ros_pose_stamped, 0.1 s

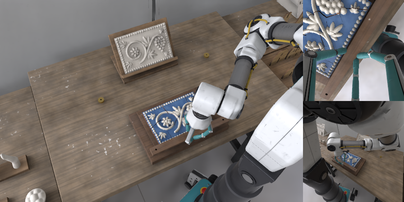R 241 -18 75, 6 -3 -100, -96 29 -6, 22, tips 0 -25 199, 6 12 196, -7 12 196. Base. Camera 26 398 997, 40 -37 -84, -68 -73 0
pose: {position: {x: 0.2412, y: -0.0184, z: 0.0751}, orientation: {x: -0.596, y: 0.802, z: -0.028, w: 0.015}}
gripper: {position: 0.0224}
thumb: {thumb_x: 0.0000, thumb_y: -0.0253, thumb_z: 0.1994}
index: {index_x: 0.0065, index_y: 0.0120, index_z: 0.1960}
middle: {middle_x: -0.0072, middle_y: 0.0119, middle_z: 0.1957}
base: {forward: 0.0000, left: 0.0000, turn_left: 0.000}

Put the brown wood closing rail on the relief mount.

pose: {position: {x: 0.2416, y: -0.0189, z: 0.0738}, orientation: {x: -0.596, y: 0.802, z: -0.032, w: 0.015}}
gripper: {position: 0.0079}
thumb: {thumb_x: 0.0000, thumb_y: -0.0058, thumb_z: 0.1939}
index: {index_x: 0.0009, index_y: 0.0000, index_z: 0.1929}
middle: {middle_x: -0.0022, middle_y: 0.0009, middle_z: 0.1927}
base: {forward: 0.0001, left: -0.0001, turn_left: 0.000}
